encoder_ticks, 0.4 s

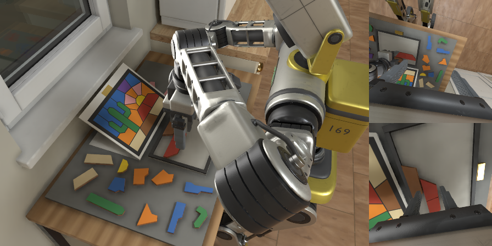R joints 72 14 -86 103 -108 94 -4, 362 9 71, 0 0 -100, -100 -2 0, 46. L joints -12 128 46 130 -44 86 -122, 269 211 330, 0 0 -100, 0 100 0, 110. Torso joints 405. Base. Camera 132 637 839, 22 -63 -75, -94 -33 0
2863,2213,1073,3217,825,3113,2000,46,1907,3502,2575,3528,1551,3024,662,110,405,0,0,2048

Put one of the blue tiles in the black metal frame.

2893,2386,1098,3385,879,3130,1846,49,1907,3502,2575,3528,1551,3025,662,110,405,0,0,2048
